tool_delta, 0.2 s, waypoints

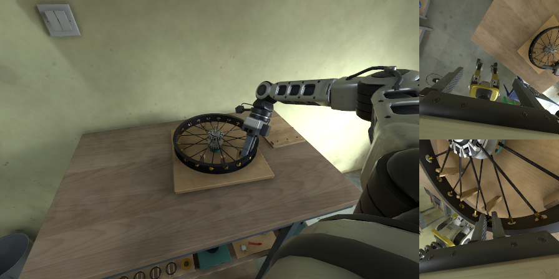R 122 428 455, -30 85 -43, 52 53 67, 13. L -265 -2 163, 0 100 0, 77 0 63, 110. Base. Head -39 39. Camera 507, 0 63 78, 100 0 0

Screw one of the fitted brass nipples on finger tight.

R500500501491500501507 L500500500 B500500500 E501500
